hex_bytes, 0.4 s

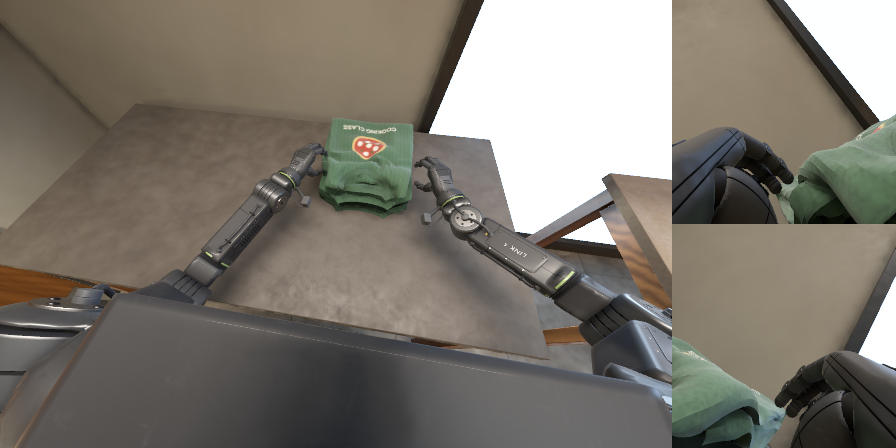R 238 490 451, -29 63 72, -4 -76 65, 38, tips 13 14 104, 18 65 105, 4 65 105, -11 64 102, -23 66 92. L -43 490 500, 49 64 59, -25 75 -61, 38, tips 13 -14 105, 18 -64 106, 3 -65 105, -10 -65 102, -23 -66 92. Base. Camera 585, 0 86 50, 100 0 0

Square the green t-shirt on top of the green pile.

7847D079C80080080088580080080080080080080080080080080080080080080079383F79E800800800884800800800800800800800800800800800800800800800800800800
